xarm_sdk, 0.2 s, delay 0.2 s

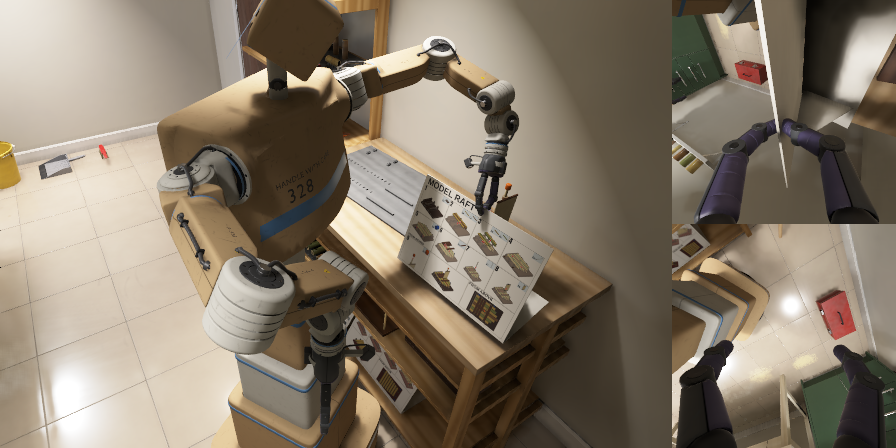R 280 -286 203, -1 -7 -100, 49 -87 5, 119, tips 0 -68 146, 0 67 147. L 414 345 302, 10 -57 -82, 39 78 -49, 0, tips 0 4 145, 0 -9 146. Base. Camera 539 -728 1010, -38 70 -60, 88 48 1
right.set_servo_cartesian([280.5, -285.9, 203.3, 177.0, 2.4, 29.4])
right.set_gripper_position(801)
right.move_thumb(0.0, -68.2, 146.2)
right.move_index(0.0, 67.3, 146.6)
left.set_servo_cartesian([414.1, 344.8, 302.1, -149.0, 17.5, 163.3])
left.set_gripper_position(0)
left.move_thumb(0.0, 3.7, 145.0)
left.move_index(0.0, -8.6, 146.5)
base.move(0.0, 0.0, 0.0)

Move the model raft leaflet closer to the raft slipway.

right.set_servo_cartesian([280.1, -285.9, 203.4, 177.1, 2.3, 29.4])
right.set_gripper_position(803)
right.move_thumb(0.0, -68.1, 146.2)
right.move_index(0.0, 67.3, 146.5)
left.set_servo_cartesian([414.6, 349.1, 283.4, -149.0, 17.6, 163.4])
left.move_thumb(0.0, -21.4, 129.0)
left.move_index(0.0, 34.2, 112.0)
base.move(0.1, -0.1, 0.0)
